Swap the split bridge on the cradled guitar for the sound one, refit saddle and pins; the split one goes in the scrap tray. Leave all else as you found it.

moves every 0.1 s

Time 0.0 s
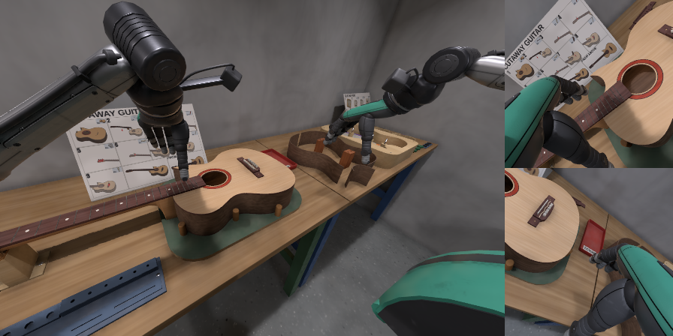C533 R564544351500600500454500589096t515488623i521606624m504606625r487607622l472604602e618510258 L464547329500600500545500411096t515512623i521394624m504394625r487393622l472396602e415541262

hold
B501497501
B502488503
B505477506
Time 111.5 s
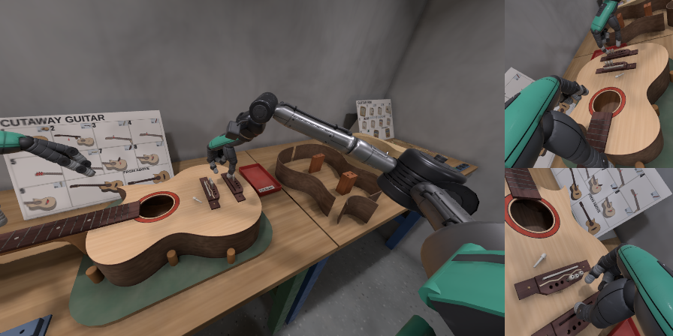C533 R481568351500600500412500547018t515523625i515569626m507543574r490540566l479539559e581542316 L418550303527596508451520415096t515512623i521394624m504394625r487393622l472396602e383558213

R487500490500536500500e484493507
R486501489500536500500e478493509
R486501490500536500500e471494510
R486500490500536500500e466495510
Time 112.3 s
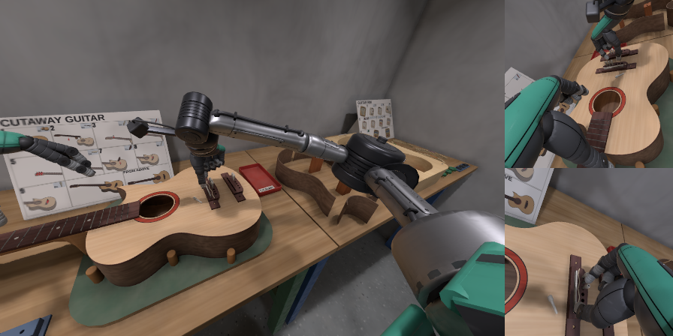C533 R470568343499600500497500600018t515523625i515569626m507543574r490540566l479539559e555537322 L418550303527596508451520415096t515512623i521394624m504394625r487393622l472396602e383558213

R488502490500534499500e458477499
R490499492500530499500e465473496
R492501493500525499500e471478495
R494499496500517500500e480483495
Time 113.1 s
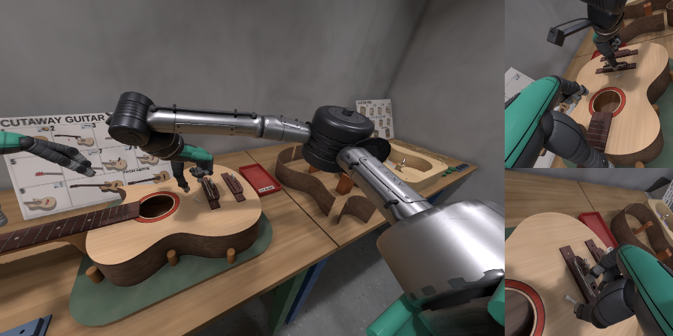C533 R465569339500600500547500588018t515523625i515569626m507543574r490540566l479539559e538526320 L418550303527596508451520415096t515512623i521394624m504394625r487393622l472396602e383558213

hold
Rt500499500i500503500
Rt500492501i499511501
R500500500500501500500t500479501i499524501
Rt500470499i500527499
Rt500473497i501523496
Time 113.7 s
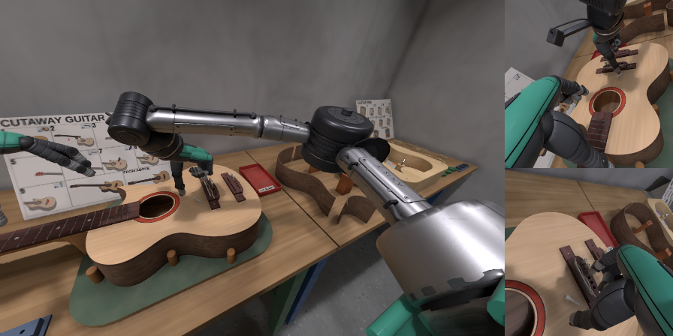C533 R465569339500600500548500588049t514504626i514593627m506543574r490540566l479539559e537526320 L418550303527596508451520415096t515512623i521394624m504394625r487393622l472396602e383558213

Ri501513497
Rt501494498
hold
hold
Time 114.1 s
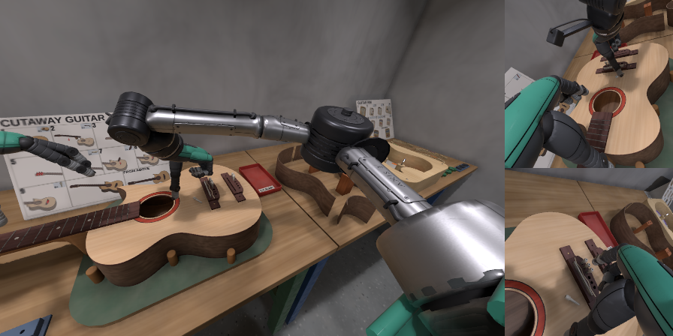C533 R465569339500600500548500588071t515489623i515606624m506543574r490540566l479539559e537526320 L418550303527596508451520415096t515512623i521394624m504394625r487393622l472396602e383558213

R500502500t500509502i500495502e501495499
R500506500t500515502i500489502e500494499
R500508499t500515498i500489501e502497500
R501510499t500511494i500488497e501498500
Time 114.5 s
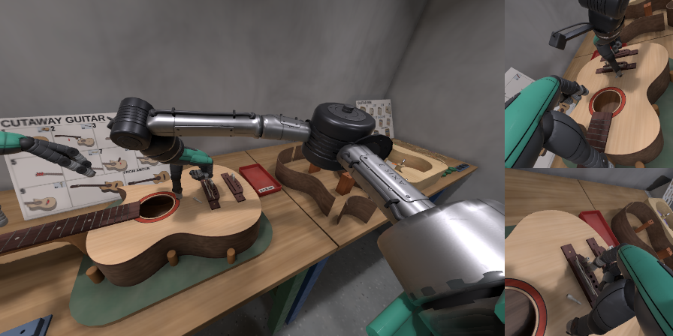C533 R465571339500600500548500588052t515502624i515595626m506543574r490540566l479539559e537525320 L418550303527596508451520415096t515512623i521394624m504394625r487393622l472396602e383558213

R500508500t500509488i500489491e500495499
R500508500t501510485i501488484e500496499
R500510499t501510488i501489486e499497499
R500510500500501500500t501513493i501490491e498497499
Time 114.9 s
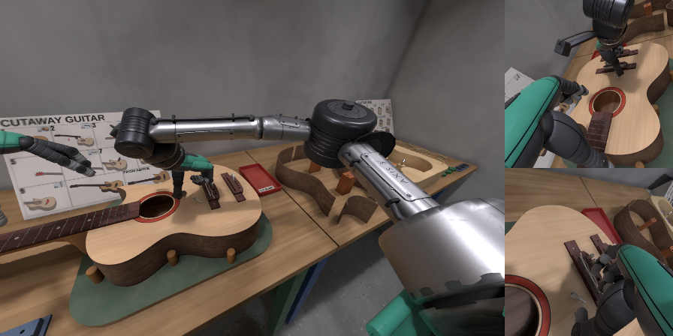C533 R465576339500600500548500588031t517515609i516578610m506543574r490540566l479539559e537523320 L418550303527596508451520415096t515512623i521394624m504394625r487393622l472396602e383558213

R500509500i501490498e499496499
R500510500t501511500i501490500e500500500
R500510500t501507500i501495500e498497499
R500512499i501494500e499497499
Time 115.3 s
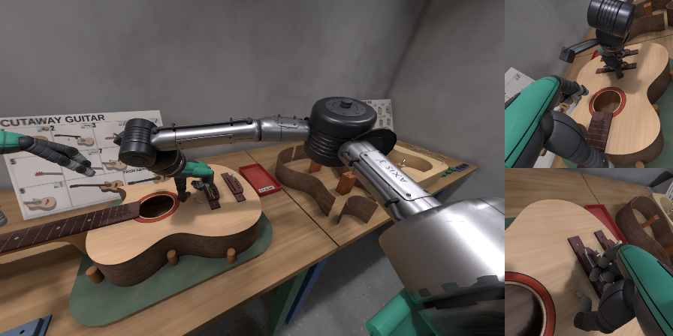C533 R465580339500600500549500587012t517528607i517567608m506543574r490540566l479539559e537522319 L418550303527596508451520415096t515512623i521394624m504394625r487393622l472396602e383558213

R501511499
R500509500t500498499i501494498m500500499
R500507500t499497500i500499500m499500500
R500505500t499500500i500499500
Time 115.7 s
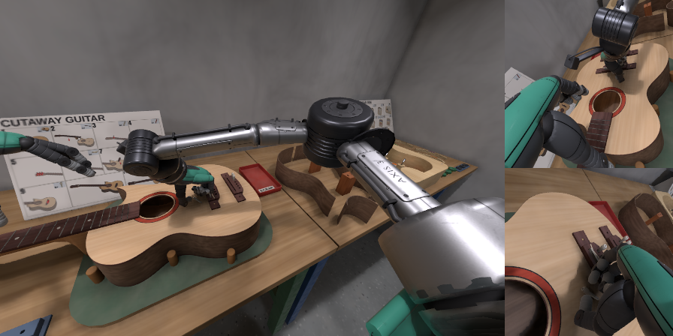C533 R465584338500600500549500587009t518528606i518562607m506543573r490540566l479539559e536523319 L418550303527596508451520415096t515512623i521394624m504394625r487393622l472396602e383558213

R500503500t500507498i501494498m500500499r500500498l500500499
Rt500502500i499501500m500500501r500500501l500500501
Rt500501501i499502501r500500501l500500501
Rt500499501i499504501
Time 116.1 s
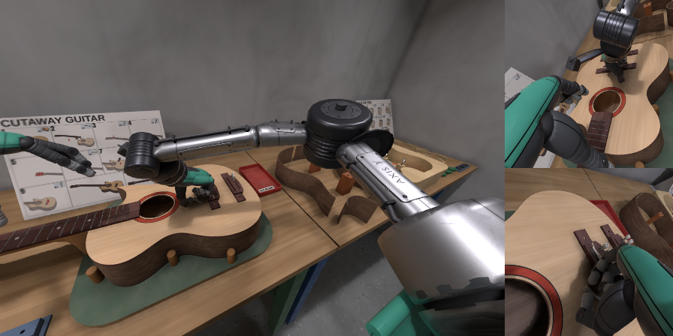C533 R465585339500600500549500587006t517531606i518561607m506543574r490540566l479539560e536523320 L418550303527596508451520415096t515512623i521394624m504394625r487393622l472396602e383558213

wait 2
R501500500
R501501500
hold
Ri500501501
hold
R501501500
hold
Ri499502501
Rt500503500i500498501
Rt500505500i500496500
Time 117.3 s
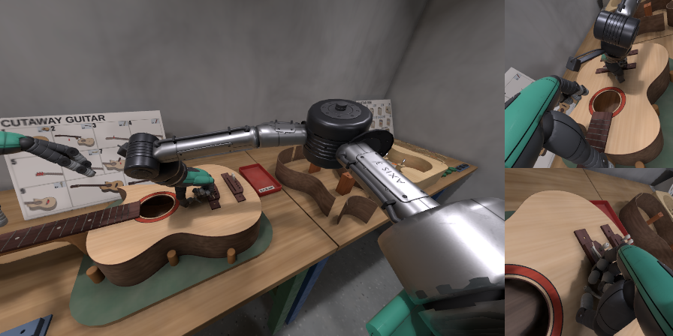C533 R465585339500600500549500587006t517532606i518562608m506543575r490540566l479539560e536524320 L418550303527596508451520415096t515512623i521394624m504394625r487393622l472396602e383558213

Ri500495500
Ri500495500
R500500500i501495500
Rt500501500i501495500
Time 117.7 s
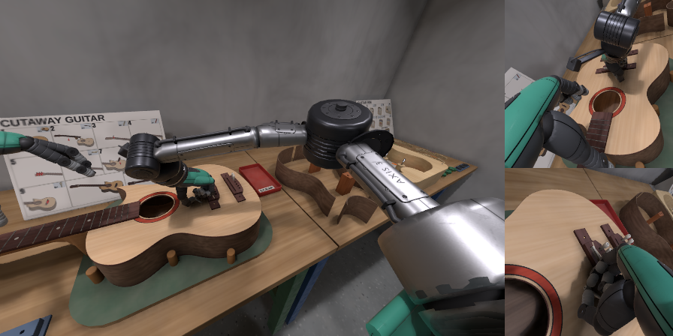C533 R465585339500600500549500587000t517536606i518556608m506543574r490540566l479539560e536524320 L418550303527596508451520415096t515512623i521394624m504394625r487393622l472396602e383558213

Rt500502500i500499499
Rt500500499i500498499m500501499r500500499l500500499
R500501500t501502497i501496497m500500497r500500497l500500497
Rt501502498
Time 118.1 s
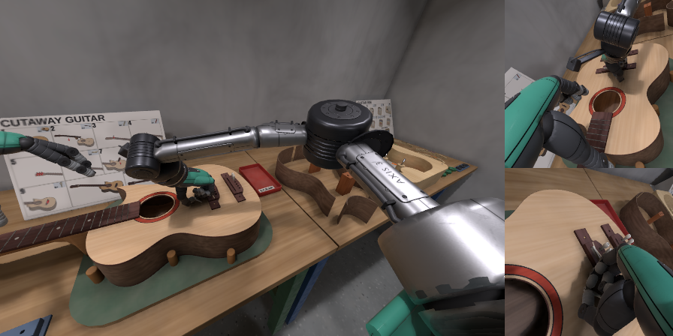C533 R465585339500600500549500587000t517536606i519555608m506544573r490540565l479539559e536524320 L418550303527596508451520415096t515512623i521394624m504394625r487393622l472396602e383558213

R500501500t501504498i501496498m500500497r500500497l501500497
R500501499t500504499m500500497r500500497l501501498
Rm500500497l500500498
R500502500m500500497r500500497l500500498
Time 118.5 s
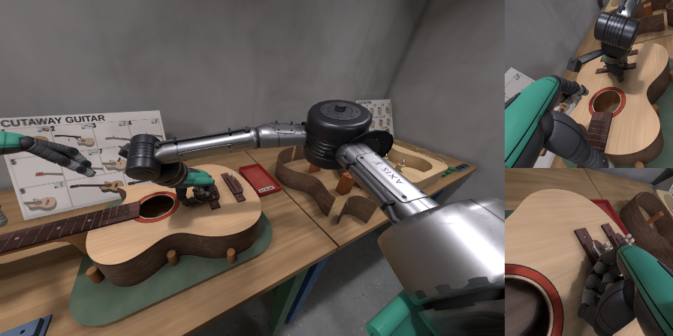C533 R465586339500600500549500587000t518536606i520554608m506543569r491540561l479540555e536524320 L418550303527596508451520415096t515512623i521394624m504394625r487393622l472396602e383558213

R500501500
Rm500500497r499501498l500501498
hold
hold
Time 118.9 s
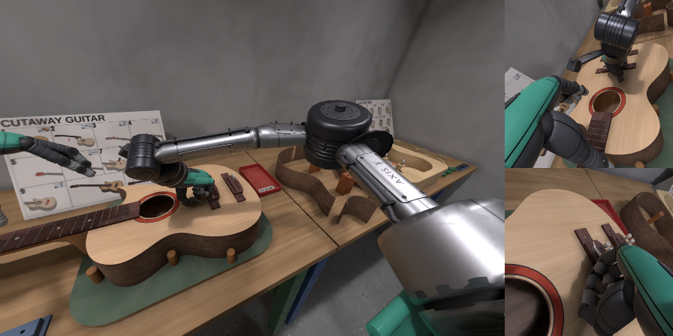C533 R465586339500600500549500587000t517536606i520554608m506543566r490541559l478541553e536524320 L418550303527596508451520415096t515512623i521394624m504394625r487393622l472396602e383558213

R500498500t501503499m500501499r500501499l500501499
R500494500
R500490499
R500489498500502500500e500491498
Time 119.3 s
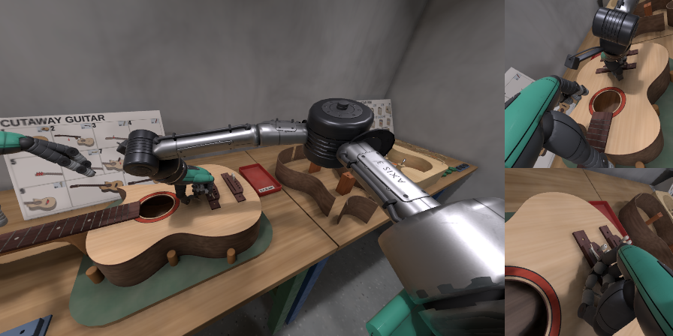C533 R465583338500600500549500587000t518536606i520554608m506544565r490541558l478541552e536523319 L418550303527596508451520415096t515512623i521394624m504394625r487393622l472396602e383558213

R501493496500505500500e495487496
R501497493500508500500e491491496
R500498489500512500500e489491495
R500500485499516500500e484489494
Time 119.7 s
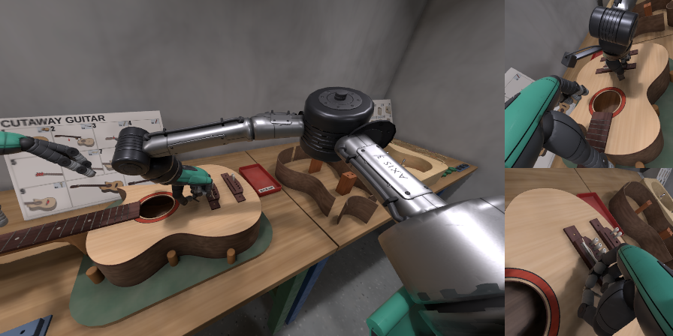C533 R465582335499600500561500579000t518536606i520554608m506544565r490541558l478541552e533519318 L418550303527596508451520415096t515512623i521394624m504394625r487393622l472396602e383558213

R500499484499517500500e484489491
R501500485500517499500e486490492
R501499488500515499500e488494494
R501500490500512500500
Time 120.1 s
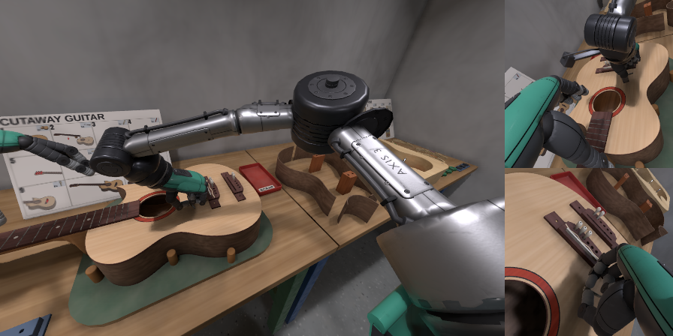C533 R465581329500600500577500563000t518536606i520554608m506544565r490541558l478541552e528514315 L418550303527596507451520415096t515512623i521394624m504394625r487393622l472396602e383558213

R500501493500508500500
R501505495499504500500
R500507498499502500500
R500508500
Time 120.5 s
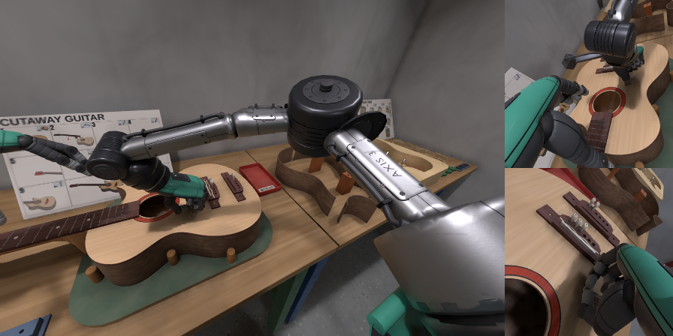C533 R465583327500600499581501559000t518536606i520554608m506544565r490541558l478541552e526516315 L418550303527596508451520415096t515512623i521394624m504394625r487393622l472396602e383558213

R500507500
R500505500
hold
hold
hold
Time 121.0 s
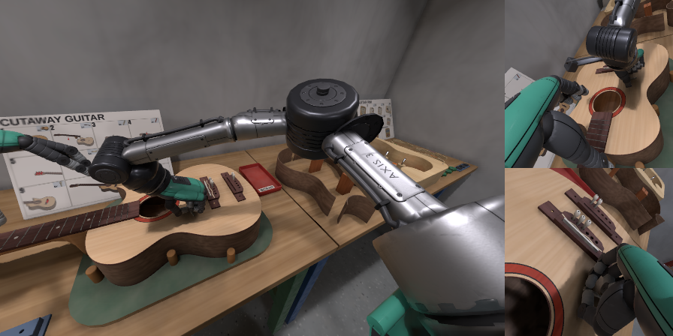C533 R465585327500600499581501559000t518536606i520554608m506544565r490541558l478541552e526517315 L418550303527596508451520415096t515512623i521394624m504394625r487393622l472396602e383558213

Rt500502499i500497499r500501499
Rt500501500i500499500r500501500
Rt500499500i500501500r500499500
Rt500498500i500502500r500499500
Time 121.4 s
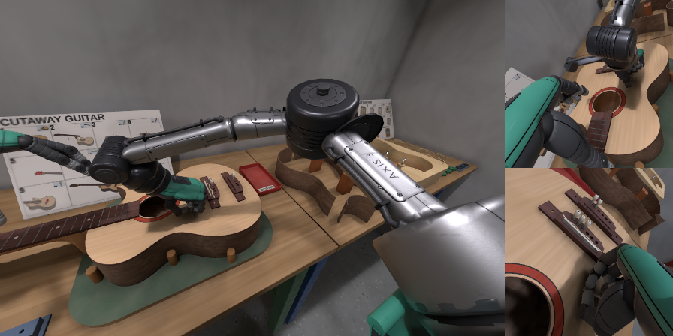C533 R465585327500600499581501559000t518536606i519555608m506544565r490541558l478541552e526517315 L418550303527596508451520415096t515512623i521394624m504394625r487393622l472396602e383558213

Rt500498500i500502500
Rt500497501i500503500
Rt500494501i499507500m500500501r500500502l500499501
Rt500494501i499509500m500499505r500498503l500499504
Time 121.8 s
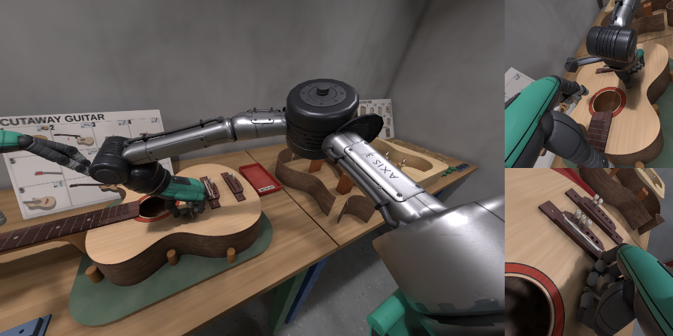C533 R465585327500600499581501559007t518531607i519560608m506544565r490541559l478541553e526517315 L418550303527596508451520415096t515512623i521394624m504394625r487393622l472396602e383558213

Rt500498500i499507500m500499507r500499505
Ri499502500m500500506r500500504l500500503
Ri499499500m500500504r500501503
Rr500501503l500500502
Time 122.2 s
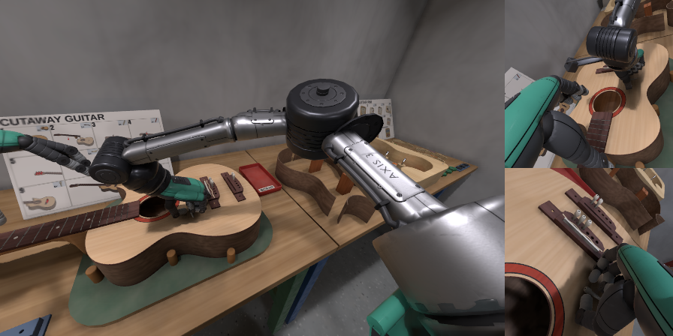C533 R465585327500600499581501559009t518530606i518564608m506543573r490540564l478541557e526517315 L418550303527596508451520415096t515512623i521394624m504394625r487393622l472396602e383558213

Rm500500502r500500502
Ri500499500r500500502
R500499499l501499502
R500495499
R501490500l501499501
